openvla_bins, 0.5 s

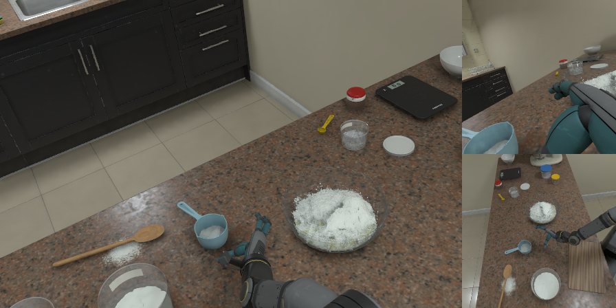R 14 194 1092, -55 -1 83, 65 -63 42, 81, tips 13 -31 89, 18 110 90, 3 111 91. Camera 1834, -12 -76 -63

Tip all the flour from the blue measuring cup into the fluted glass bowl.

126 136 143 125 129 160 255 128 128 128 128 128 128 128 128 128
